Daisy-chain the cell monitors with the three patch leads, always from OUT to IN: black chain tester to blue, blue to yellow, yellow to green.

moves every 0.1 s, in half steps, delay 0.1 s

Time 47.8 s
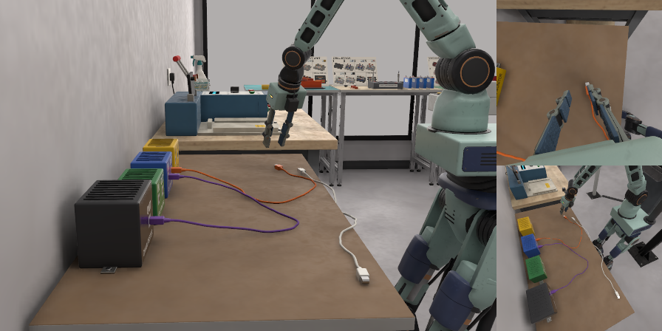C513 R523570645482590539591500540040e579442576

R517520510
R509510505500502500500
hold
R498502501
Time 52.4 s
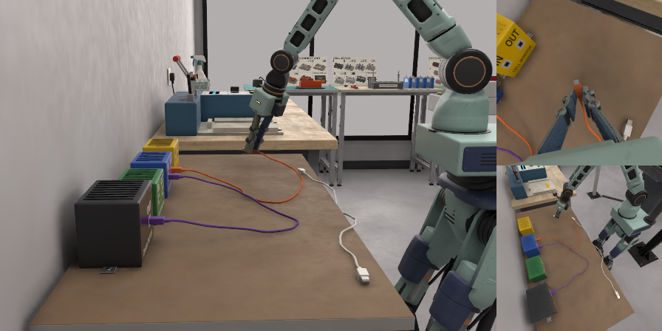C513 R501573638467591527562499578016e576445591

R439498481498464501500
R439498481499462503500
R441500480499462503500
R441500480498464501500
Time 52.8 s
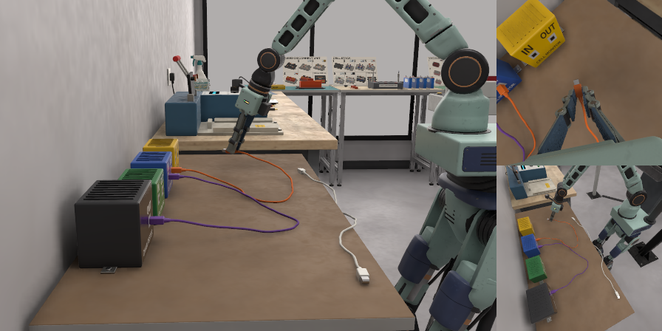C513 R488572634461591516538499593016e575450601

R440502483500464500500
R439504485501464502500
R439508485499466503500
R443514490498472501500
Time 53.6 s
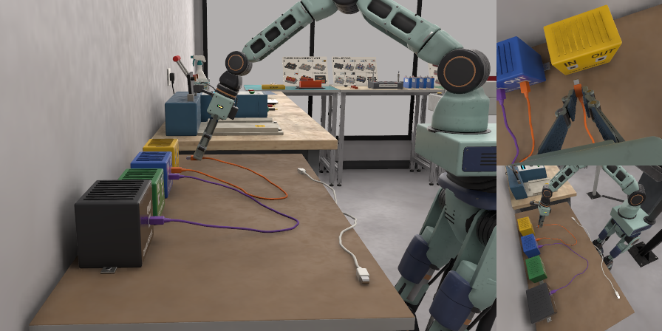C513 R464576629459591499497500600016e567466615

R484502498
R492502501
R495500502
R498500501
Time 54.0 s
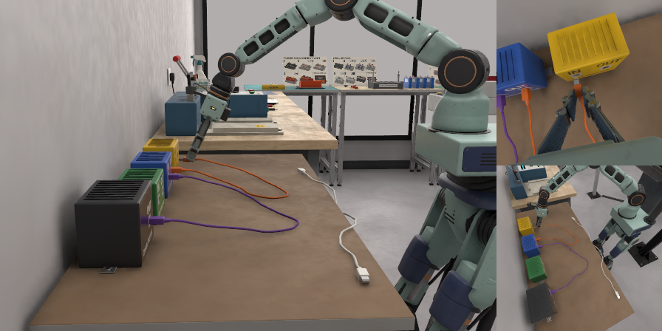C513 R460577628458591498496500600016e564470615

R500500500
hold
hold
R496500502
R490500502
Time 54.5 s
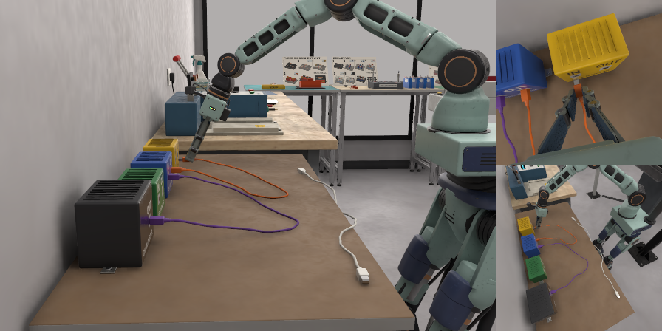C513 R460577628458591498496500600016e564470615

R487500501
R487500499
R487502499
R487502501
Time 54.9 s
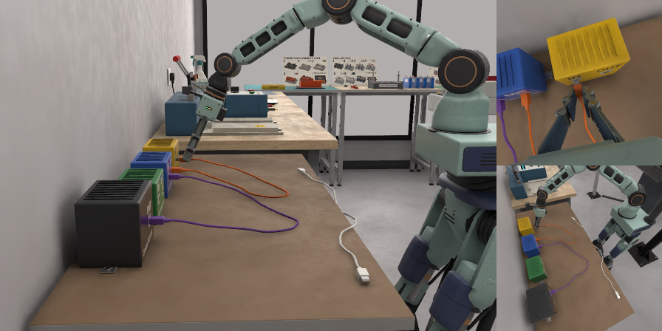C513 R457577629459591498496500600016e562473614

hold
hold
hold
R491500500
R484502498
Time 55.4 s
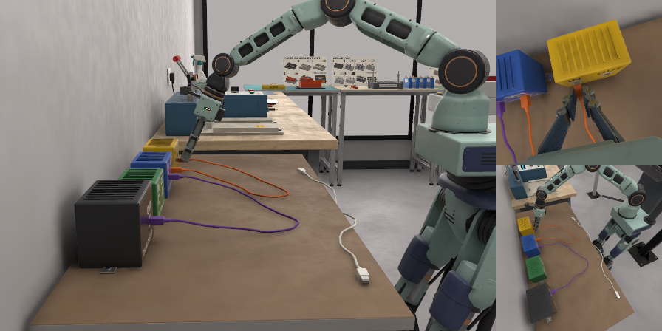C513 R456577629458591498496500600016e562474614

R480502500
R478504499
hold
hold
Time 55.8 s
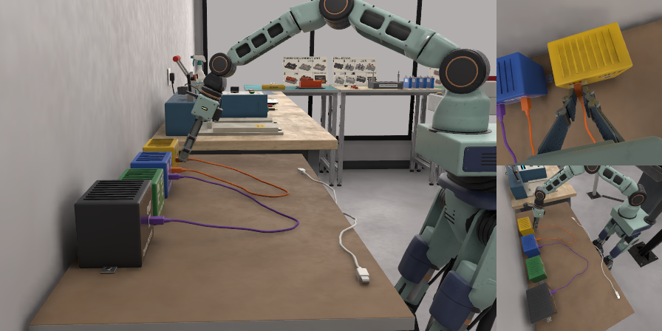C513 R454577629459591498496500600016e560476614

R496504502
R503504503
R505502502
hold
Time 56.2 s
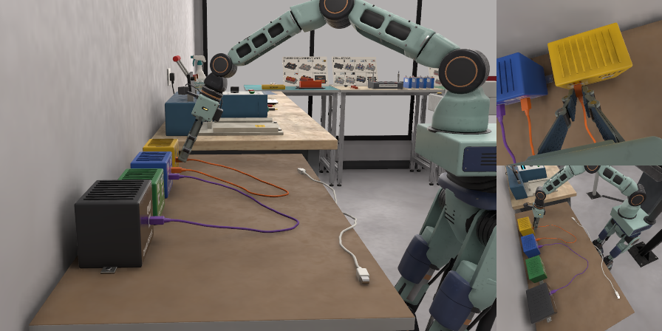C513 R454577629458591498496500600016e561475614

R503502503
hold
R503502503499500498524
hold
hold
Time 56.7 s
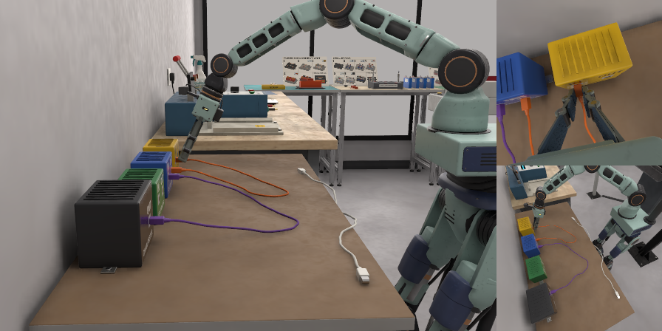C513 R455578629458591498496500600024e561475615

hold
hold
hold
R502496499
R509480500500502500500
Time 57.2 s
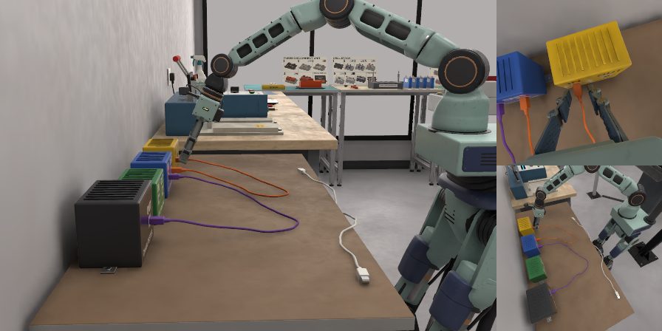C513 R455578629458591498496500600040e561475615

R520462500500506500500
R542448501500514500500
R560446502500522500500
R571456504502530499500
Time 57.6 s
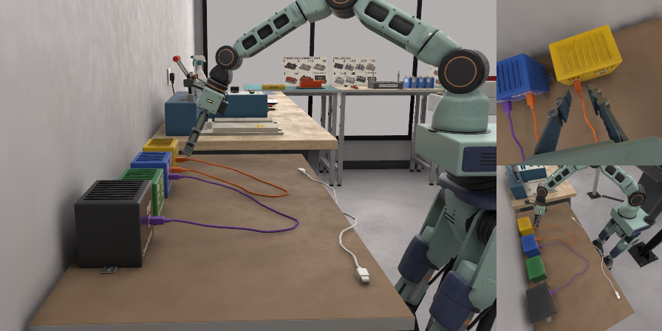C513 R461569629458591501503500600040e568462611

R580474504500536500500
R581488506499538498500
R581496506499538498500
R580500504499536498500
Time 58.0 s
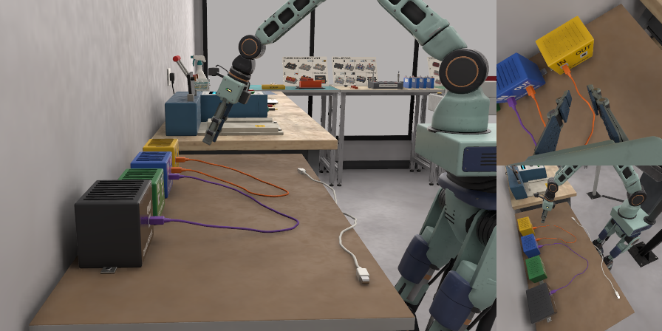C513 R477564630459590511526500596040e575450603

R579500505501536497500
R581502506501538497500
R581502501501538497500
R582504503499538498500
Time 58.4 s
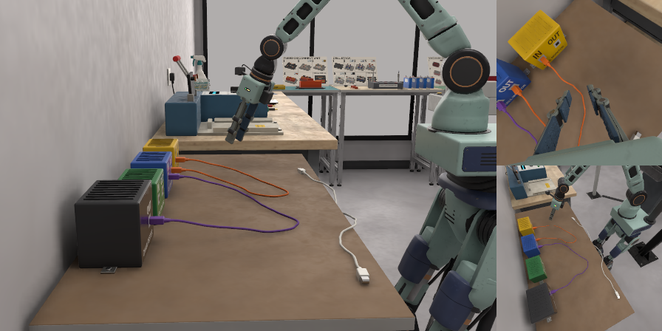C513 R497564631464590523556500583040e582440588

R581504506499536498500
R582504508501536497500
R582504508501538497500
R581504506502538499500
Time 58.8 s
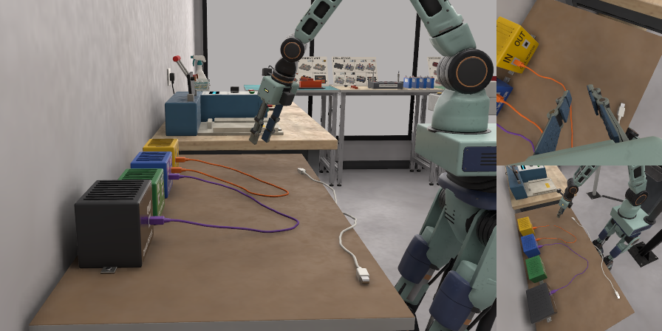C513 R513564633471591531574501567040e586437580

R583508505501536497500e512492462
R580518504501536497500e503498468
R577528506499534498500e493506468
R563534503499528498500e484512472
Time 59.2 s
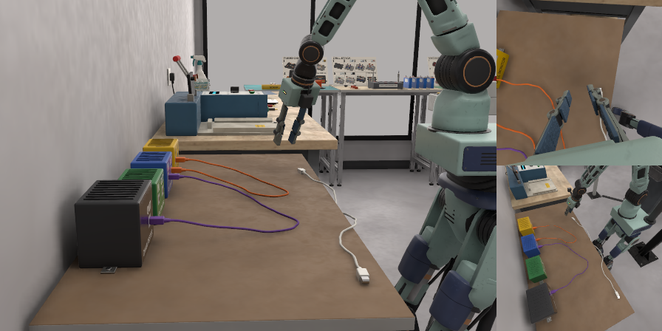C513 R533567634482591538591501541040e588436570

R543532503502518499500e479514481
R528526503502512499500
R514518503
R507510501499502498500
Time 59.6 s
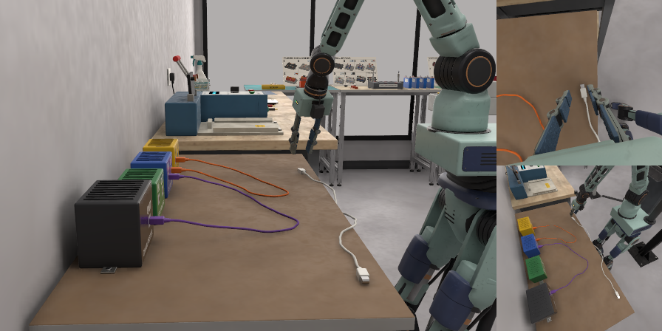C513 R542573634487590541596501529040e584439568

R502504499
hold
hold
hold
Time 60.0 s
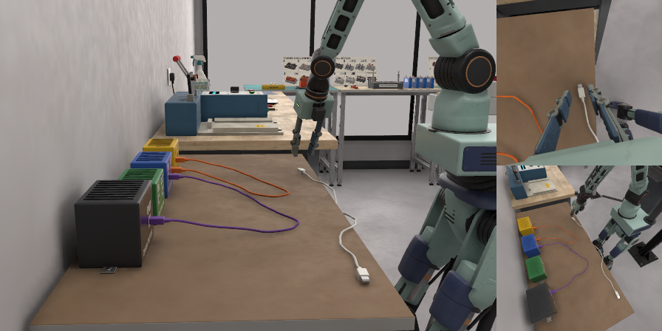C513 R543574634488591541596500528040e584439568

R502518499500502500492
R501536497500506500500
R501548497500506500500
R501548497500504500500
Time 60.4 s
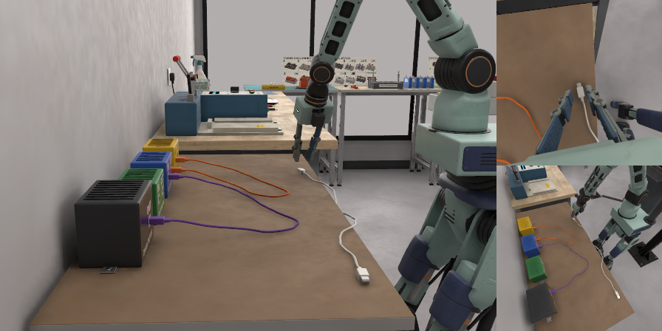C513 R543581634489591541597500525032e578443567

R502540499500502500500
R498530501
R498520501
R500512500
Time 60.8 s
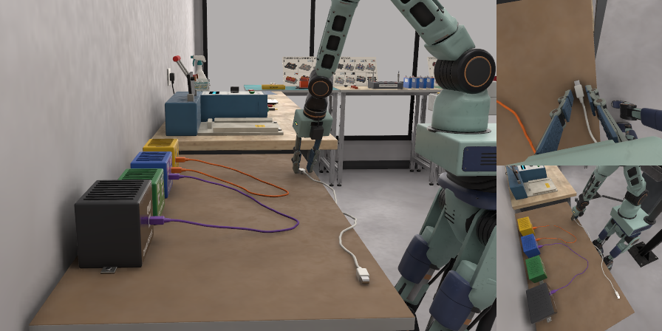C513 R543588634490591541597500524032e572448567

hold
R502504499500500500490
R502504499500500500490
R502504499500500500490
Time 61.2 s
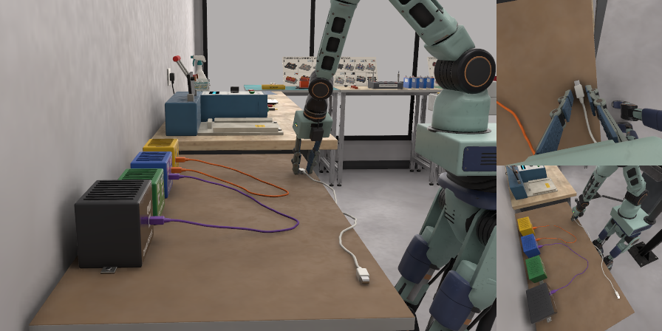C513 R543588634489590541597500524030e572449567

R497504499500500500473
hold
hold
hold
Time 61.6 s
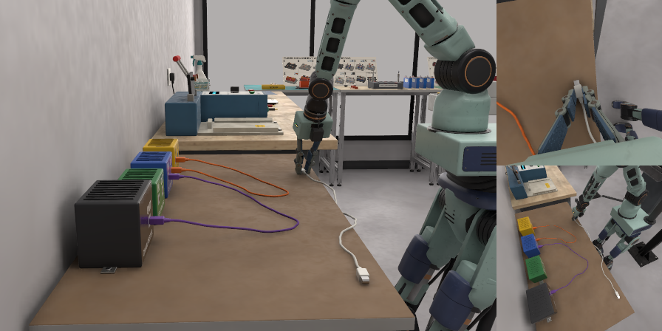C513 R543588634490590542597500524016e571449567

hold
R500496500
R502482499
R504462500
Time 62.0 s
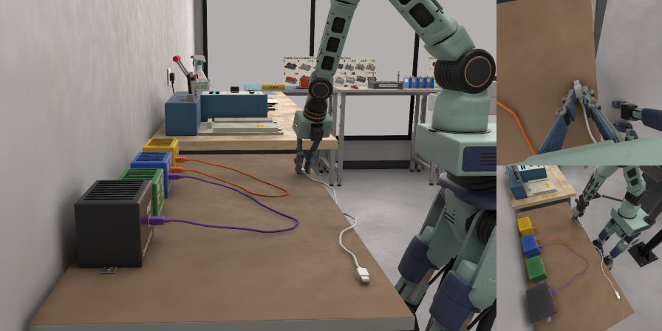C513 R543588634490590541597500524016e572449567

R504446500
R502444499
R500452500
R498470501
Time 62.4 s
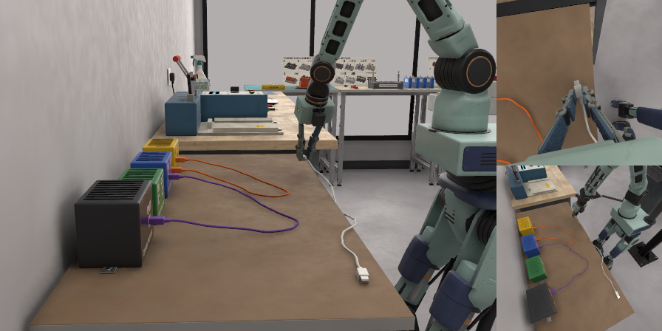C513 R544575634489591541597500524016e583440566

R498488501
hold
hold
R486500502500494500500
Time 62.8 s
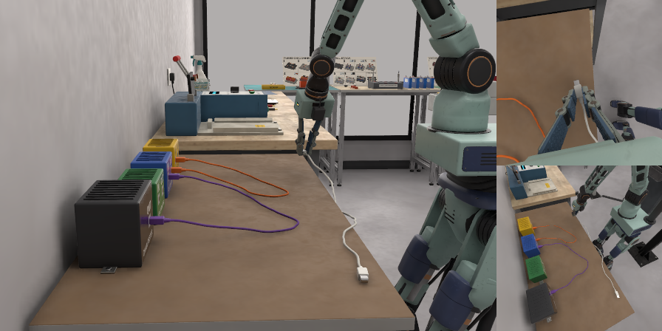C513 R543574634490590541597500524016e584439566

R470498502500486500500
R456498504500478500500
R445498504498472501500
R436498508498466501500
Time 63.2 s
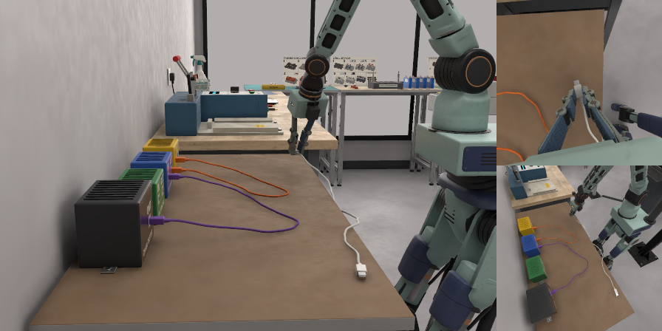C513 R536573634485590540593500536016e583439568

R430496515500464500500
R430498515500464500500
R429500513499462503500
R432500514499464503500
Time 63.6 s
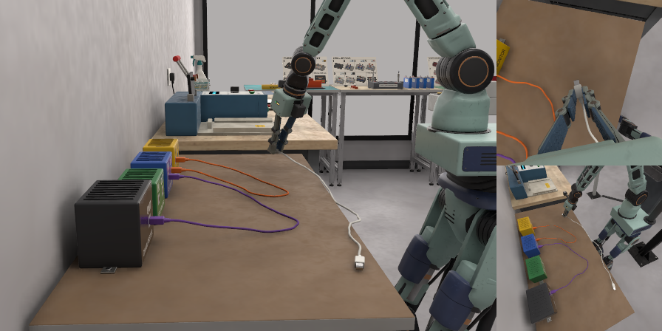C513 R521573637476591534580499560016e581440579

R433498516498464501500
R430498515498464501500
R428498516501462502500
R428498514501462502500
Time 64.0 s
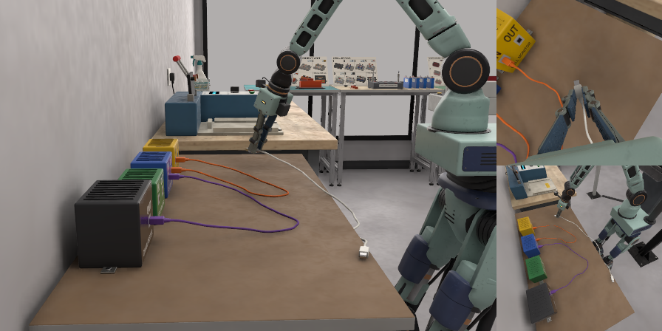C513 R505573641467591526561500579016e580443594

R430500511499464503500
R431500513498464501500
R431498513498464501500
R429498512499464503500
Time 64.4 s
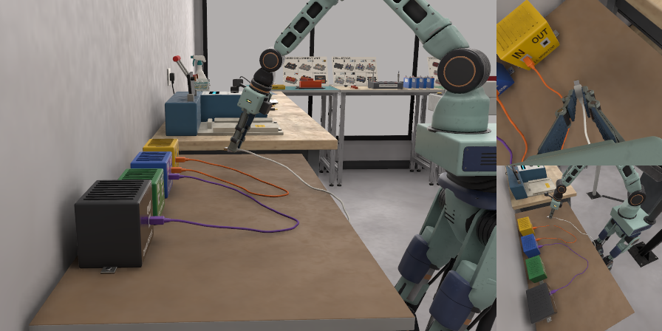C513 R490573644462591516537500593016e579450610

R426500511501462502500
R426508511501464502500
R426514511501466502500e478576555
R435520507499474503500
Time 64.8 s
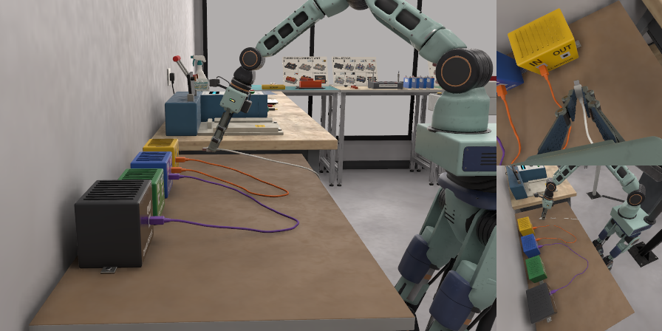C513 R472574646459591503506500600016e575467626

R444522501499480503500
R453518497501488502500
R463510496501494502500
R474504496
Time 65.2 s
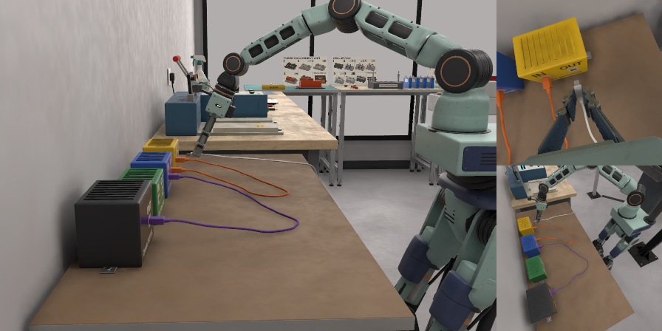C513 R461578646458591498496500600016e569479629

R484500498501500502500
R491498500
R496498502
hold
